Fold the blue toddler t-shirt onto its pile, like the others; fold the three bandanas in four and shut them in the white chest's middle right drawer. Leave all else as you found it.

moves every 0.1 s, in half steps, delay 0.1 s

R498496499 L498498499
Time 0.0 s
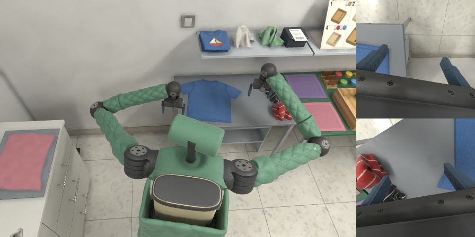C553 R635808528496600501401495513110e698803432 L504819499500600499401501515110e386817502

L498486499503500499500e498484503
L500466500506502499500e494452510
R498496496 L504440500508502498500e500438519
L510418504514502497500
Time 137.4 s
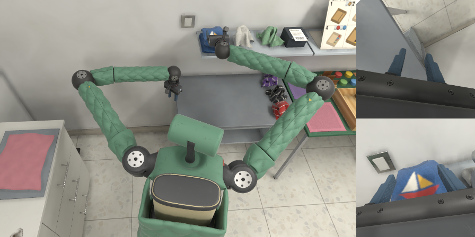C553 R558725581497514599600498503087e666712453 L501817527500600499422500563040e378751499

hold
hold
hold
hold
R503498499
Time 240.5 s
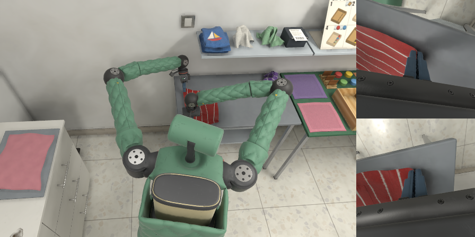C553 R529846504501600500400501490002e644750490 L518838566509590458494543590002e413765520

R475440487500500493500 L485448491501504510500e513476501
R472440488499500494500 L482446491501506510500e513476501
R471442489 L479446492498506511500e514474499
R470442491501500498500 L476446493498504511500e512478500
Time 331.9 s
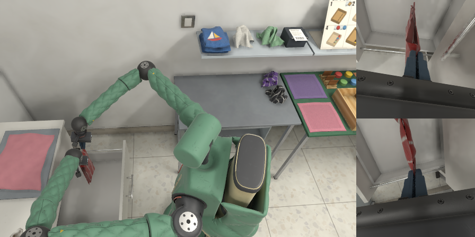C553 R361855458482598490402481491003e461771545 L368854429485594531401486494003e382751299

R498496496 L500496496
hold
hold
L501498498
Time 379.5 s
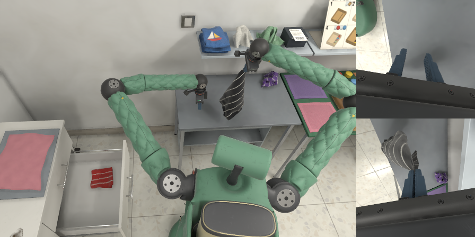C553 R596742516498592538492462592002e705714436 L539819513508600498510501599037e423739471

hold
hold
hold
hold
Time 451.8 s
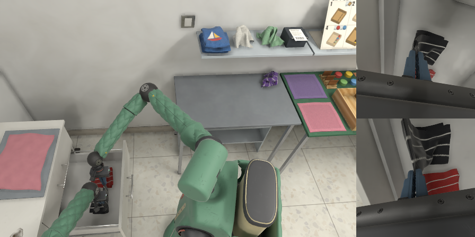C553 R395894415508596473400506493004e465788516 L401891385512599505401512493004e384769278

R528520501501500494500 L529522499501500494500
R528522501501500494500e493512493 L529522502501500494500e501528510
R528522501500500493500 L529522502500498493500
R523516500501500494500 L523518500500500493500
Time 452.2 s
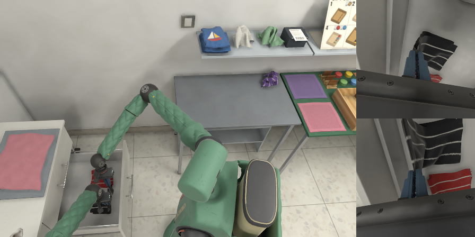C553 R401899416513595473401511493004e466790517 L406897385517598506402517493004e383774278

R516508501500500496500 L517510499
R510504499 L511506497501500498500
hold
hold
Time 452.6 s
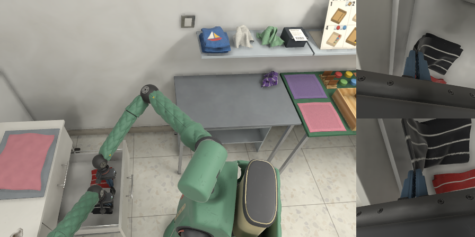C553 R404902416515595473401514493004e466792517 L409899386520598506402520493004e383777279

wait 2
R496500500501498498500 L496500500
R488504500 L489504498499500497500
R479510499502500497500 L482510498
R475514499500500496500 L477514500500500496500
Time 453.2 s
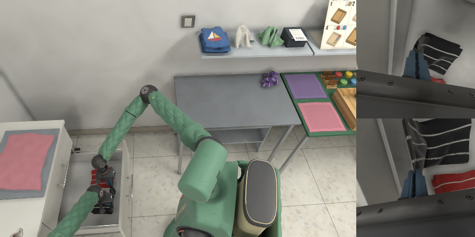C553 R402902416516595473401515492004e465792516 L408900386520598506402521493004e383778279

R473516498500500496500 L475516499
R473516498502500497500 L475514499500500496500e500526507
R475516499502500497500 L474514500
R477516500500500496500 L477518500501500498500
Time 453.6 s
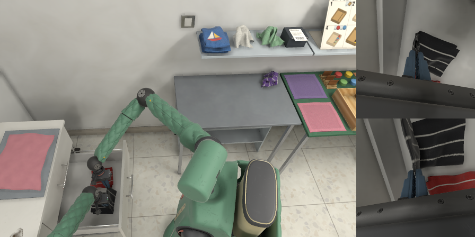C553 R396906416520594474402518492004e460795512 L402903386524597506403524493004e383782279

R477518500 L478520498501500498500
R477516500501502498500 L475516499
R477518500 L475516499499502497500
R476518497501500498500 L475520499
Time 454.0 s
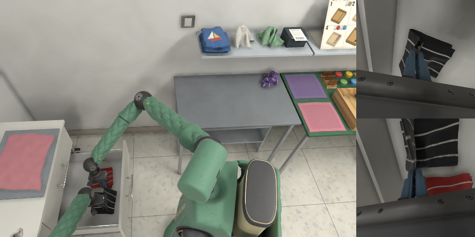C553 R391911416522594474402521493004e456798508 L397908386525597506404525493004e384786279

R478518498 L477520500
R477518500501502498500 L477520500501500498500
R478520498 L477520500e502530513
R478520498 L478520498e502528513
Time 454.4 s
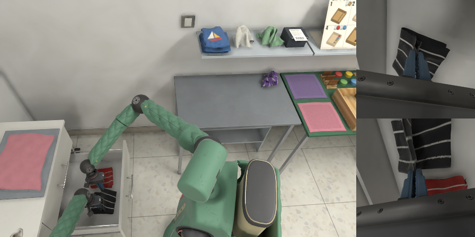C553 R386916416524594474403523493004e453802504 L391913386527596506404527494004e384791280

R479520499 L475520499500502500500e502530515
R478520498499502502500 L475520499501502503500e502528515
R478522498501502503500 L475520499e502528515
R477522500500502504500e482520475 L478522498501502503500
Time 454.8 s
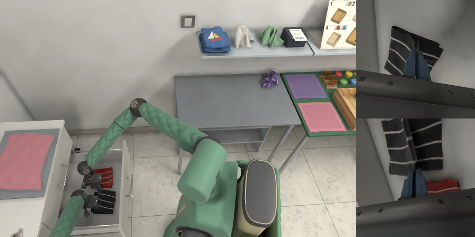C553 R381921416523593473403523494004e450806501 L385918386527596505404527495004e384795282

R479522499 L478524498501502503500
R481524500501502503500 L479524499500502504500
R484526499501502506500 L482526498499500506500
R486524501500500507500 L487526499500500507500
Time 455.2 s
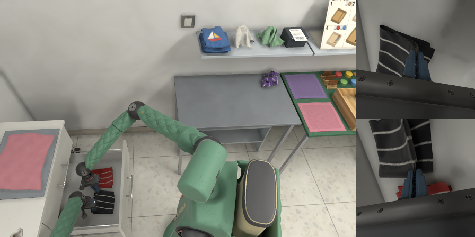C553 R376927416521594473402521495004e448809497 L380924386525597505403525497004e384799284

R489520498 L491522499
R494514499500500504500 L494514499500500504500
R498508499 L496506500
R500500500
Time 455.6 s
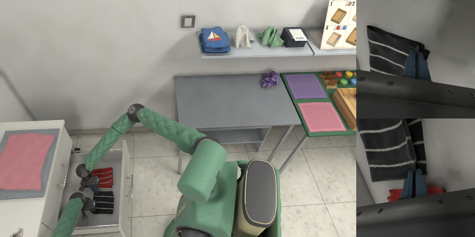C553 R373932416518595473402517495004e447812495 L378929386521598505402522497004e385802285

hold
hold
hold
R498496499501500506508 L497496498501500503514
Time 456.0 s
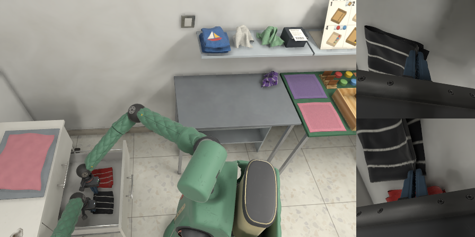C553 R373932417517595473401516495004e447812495 L378929386521598505402521497004e385802286

R495496497500500507519 L492496498500500507519
R490494496499500509500 L492496498499500509500e500500512
R490494496501502510511 L494496499499500509530e500498512
R492494498501502510500 L494498499500500507500
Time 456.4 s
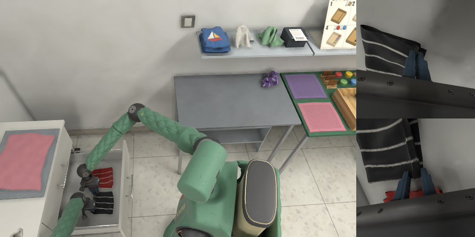C553 R371932416512595473401511495032e448812496 L376929386516599505401516497004e385800286

R493496496499500509500 L494498499500500507500
R497496498499500506500 L497496498501500506500
R498496499
hold
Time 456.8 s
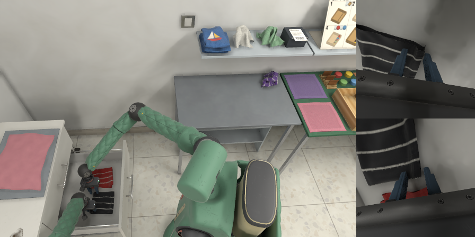C553 R370932416506596472400506496034e449811497 L375930386512599505401512497034e384798287

hold
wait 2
R503484499502500501500 L501484498501500503500
R502470501502500504500 L501470498500500507500
R502454501502500508500 L503456499501500510500e499494486
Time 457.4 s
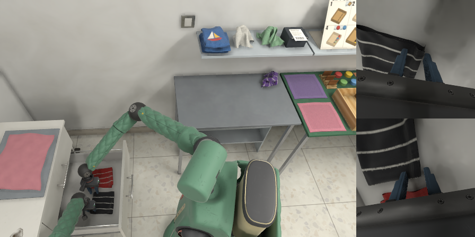C553 R370931416506596472400505496034e449810498 L375929386511599505401511497034e384797286

R504444500503498511500 L504446500501500510500e500494477
R506440499504498509500 L503440499502500508500
R504440500503500507500 L504440500503500507500
R506442499e504472509 L506440499501500506500
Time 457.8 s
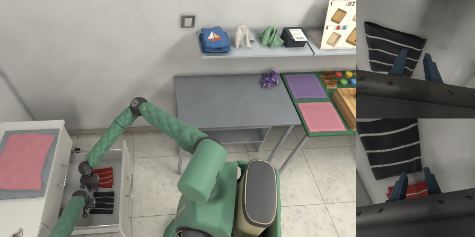C553 R370920416500597474400499495034e451803502 L376918386504600506400504497034e384792281

R506440499501500503500e504470509 L506440499501500506500
R506438499501500506500e505470510 L507440500502500504500
R507440500502500504500 L507442500502500504500
R508438498502500504500 L507438500502500504500
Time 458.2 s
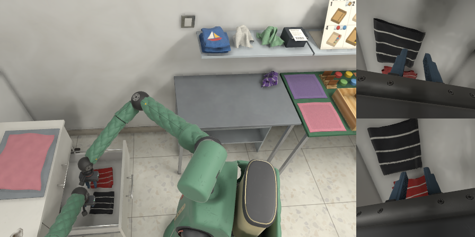C553 R371908416496597475400495496034e453795506 L377906386500600508400500497034e383783278

R508442498502500504500e502492504 L507442497501500503500e500472493
R506452499502500504500e502482504 L507452497501500503500e501476498
R506464499 L504464500501500503500
R503480499 L504480500
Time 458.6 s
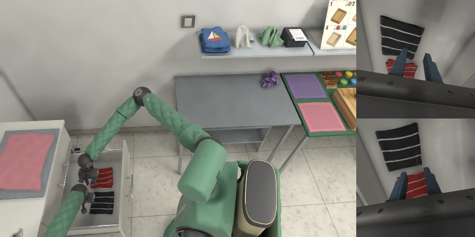C553 R373896416493597477400492496034e456788509 L378895386497600509400497497034e384775275

hold
L501498498
R501496498
hold
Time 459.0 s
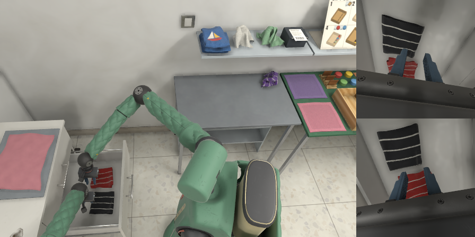C553 R373894416493597477400492496034e456787510 L378893386497600509400497497034e384773274

L501496498
R503486499 L501486498
R503466499502500501500 L504466498
R502442497502502501500 L508442495
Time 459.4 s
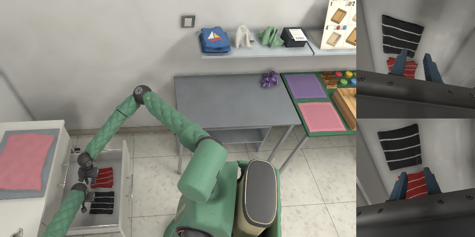C553 R373893416493597477400492496034e457786510 L378892386497600509400497497034e384773274

R502420497504502500500 L510418495500502500500e505460484
R502408497504502500500e498456499 L511406493500504500500e507452481
R505408496504502500500e500456500 L510406492e508454479
R505410496504502500500e501460498 L509412489501502498500e508462479
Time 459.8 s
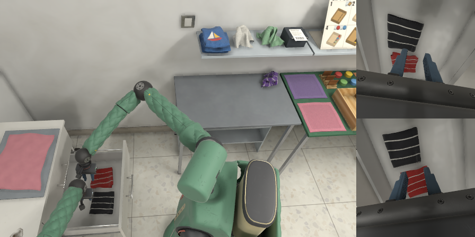C553 R373878416492598479400491497034e458778512 L380876385497600509400497498034e385763270

R505412496506502499500e499462497 L509414489501502498500e509464477
R505416496506504499500e497464493 L507420485500504500500e509470477
R505420491506508499500e494464491 L504420482500508500500e511474474
R505422489507510497504e490464486 L504422474499510497500e512476472
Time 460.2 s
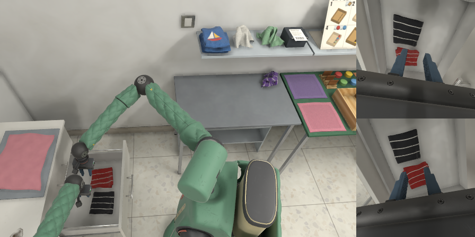C553 R374859416492598483400492499034e460767512 L382858382497599510400497500034e388753263

R505424484509510496500e485462482 L505426465499510497500e515474465
R505426480509510496497e480462476 L502426454498510499500
R506428475508512498500e477464472 L500430446498510499500
R503430472508512498500e475462468 L497430437499512497504
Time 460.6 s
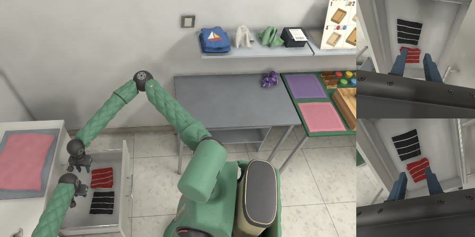C553 R375844413493599489400493506037e459758510 L382842375499600509400498508034e392745254

R504432467509510496500 L495434431499512497500
R503434464509512496500 L492434425499512497500
R504436463509512496500 L493438420498512499500e532492433
R505446465508510498500 L493448428497510498500e528494442
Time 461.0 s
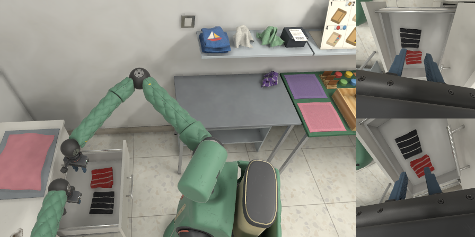C553 R375829406494600496401495515035e455748504 L380828360501600509401500517038e399741238

R505458473506508499504 L496460441498506499500e523500455
R504476486503504499500 L499476464498504499500e512502477
R502490497 L501490487
R502496501500500500497 L501496498498500499503
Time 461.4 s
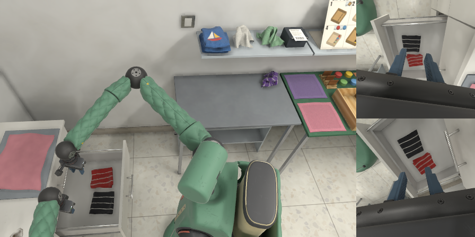C553 R376821400495600501402495520039e453742499 L379819347502600508403500522038e405739226

L502498501500500500500
L502496501500500500497
hold
hold
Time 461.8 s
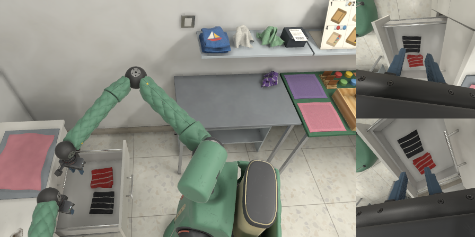C553 R376820400496600501402495520036e452741499 L378819347503600508403501522041e406739226

hold
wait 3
R503498502 L503496502
hold
R503498502
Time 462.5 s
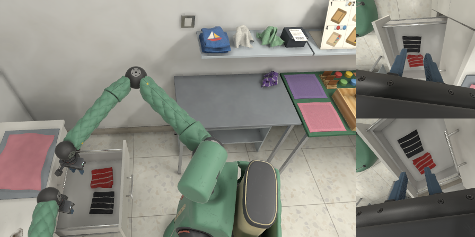C553 R376820400495600501402495520036e452741499 L379819347503600508403501522036e405739226

L502498501
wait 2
B500500497
B500500491
B499499483
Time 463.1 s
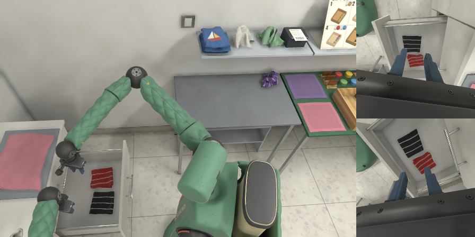C553 R376821401496600501402495521036e453741500 L379819348503600508403501523036e405739227

B499498476
B498498469
B498498462
B498498456
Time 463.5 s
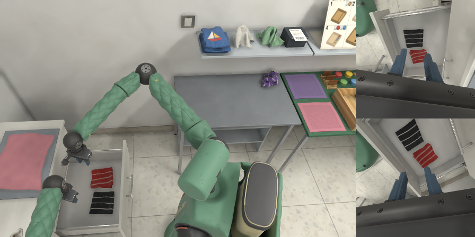C553 R382821416496600501404495528036e465741507 L380819363504600507405501531036e398739238

B498497450
B497496445
B497496438
B497496432
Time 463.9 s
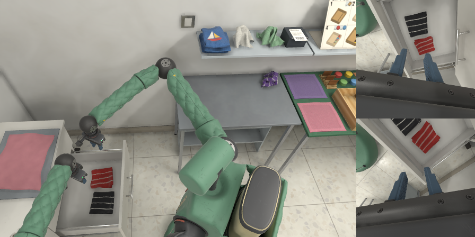C553 R397821442496600502410495543036e491741518 L386819389505600507411501545036e385739262

B496496428
B496496426
B496496423
B496496420
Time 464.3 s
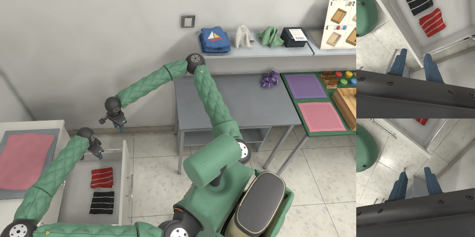C553 R424820474496600503421495562036e531741527 L402819425506600505423501564036e373739300

B496495417
B496495417
B496495415
B496495417
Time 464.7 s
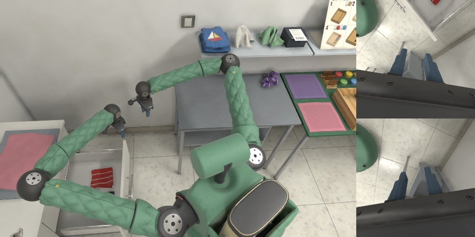C553 R462821502497600504439495579036e579741528 L429819460507600504441501581036e370739346

B495495415
B495495417
B496496420
B496496423
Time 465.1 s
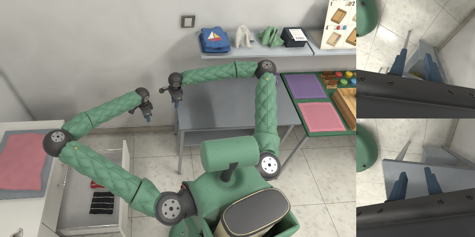C553 R507820520498600504461495592036e627741516 L464819488508600502463501593036e378739392

B496496424
B497496426
B497496433
B497496437
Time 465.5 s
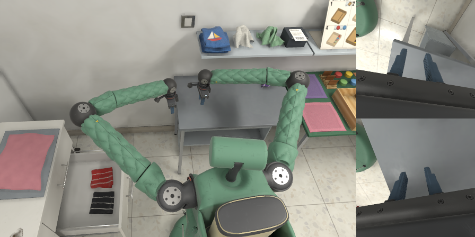C553 R549820527499600505482495598036e665741495 L500819505508600500485501599036e395739431

B497497441
B497497448
B497497452
B498498459
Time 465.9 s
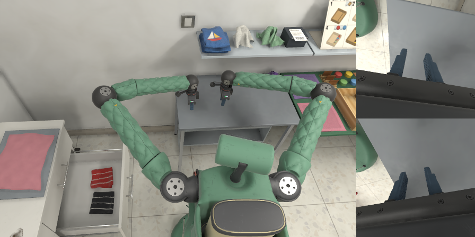C553 R581820525500600505499495600036e692741473 L530819512508600499502501600036e415739458

B499498466
B499498473
B499499480
B499499488
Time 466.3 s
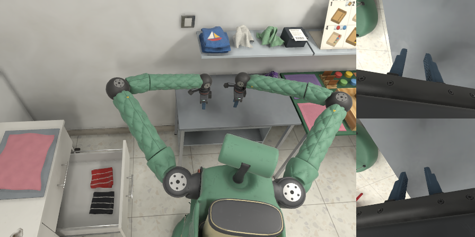C553 R600821522500600505509495599036e705741458 L547819513508600498511501599036e429739472

hold
hold
hold
hold
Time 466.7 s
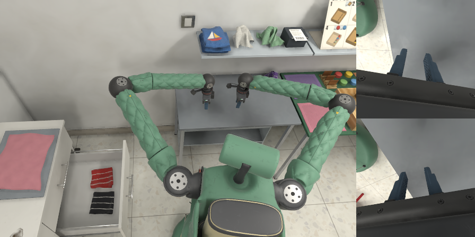C553 R602820521501600505510495599036e708741454 L550819513508600498513501599036e432739475

hold
R514498511503496499500
R530498528507492497500
R547500545511488497500
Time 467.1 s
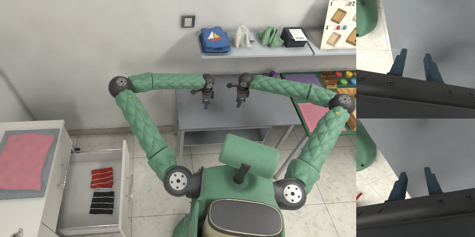C553 R604821523501600506508494599036e708742454 L549819513508600498513501599036e432739475

R559500560514484497500
R566502564514482497500e513516494
R562504564515480495500
R558506566515482495500
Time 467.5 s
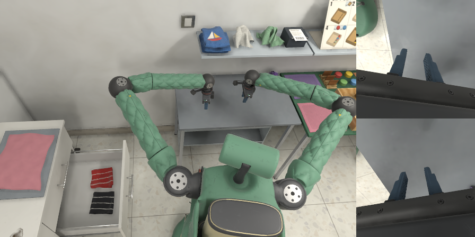C553 R617822536502599515496485599036e712744452 L549819513508600498513501599036e432739475

R554508569515482495500
R551508569512482496500
R549508570508482495500e487518518
R548512572506484494500
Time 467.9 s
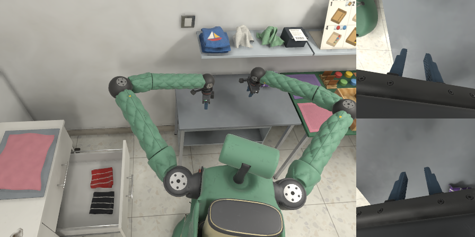C553 R629824551503597524482477595036e715747451 L549819513508600498513501599036e432739475

R546516571504484493500
R543520571504484493500
R541522570503484495500
R541526570501484494500
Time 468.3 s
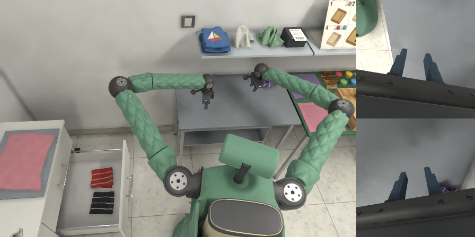C553 R639829567504596527469476592036e712751454 L549819513508600498513501599036e432739475

R537526570504484493500
R528522557503488495500e463524534
R521514541502492497500e469522528
R509504520
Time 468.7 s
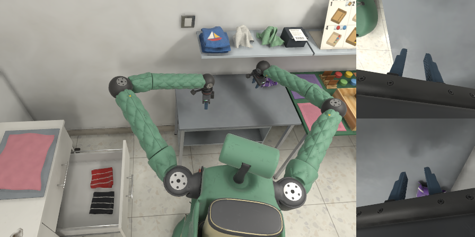C553 R647834581505596528459476588036e707756459 L550819513508600498513501599036e432739475

R502500504501498498500
hold
hold
hold
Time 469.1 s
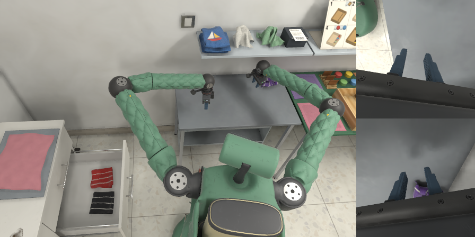C553 R647835583505596529457476587036e706757461 L549819513508600498513501599036e432739475

hold
R502496497
hold
R502496497
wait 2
R509498501
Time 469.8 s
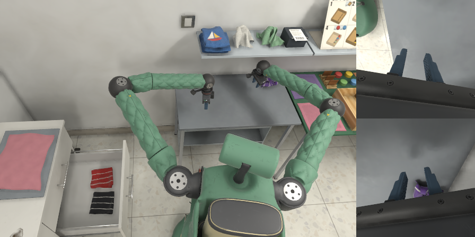C553 R648835582505596529457476587036e706757460 L549819513508600498513501599036e432739475

R518498504497502501503
R528500508493504500500
R533504511490504501496
R534508509490504501500
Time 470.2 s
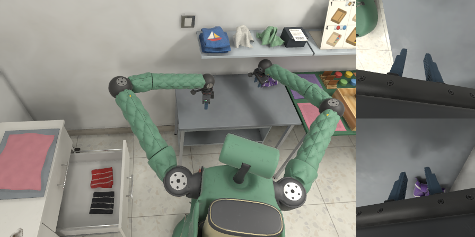C553 R652836584505597525459479589039e706758461 L549819513508600498513501599036e432739475

R531510507492502502492
R528512508492504502500
R525514509490504501500
R519516507491502499500
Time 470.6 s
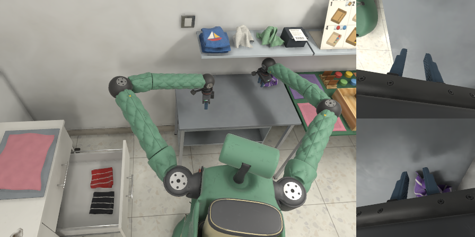C553 R659839586505598518462485591030e704761462 L550819513508600498513501599036e432739475

R517520506494502499500
R515524502493502500500
R513528501491502499503
R508526502494502499500
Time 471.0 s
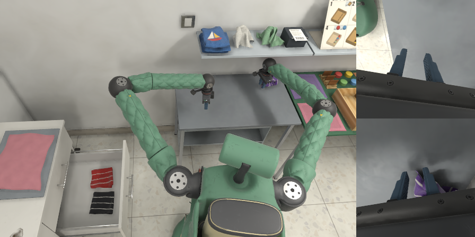C553 R663844588505599511463491592030e701765465 L549819513508600498513501599036e432739475

R504520500497502498500
R506508499498502499495
R502500497500500500500
R499496497
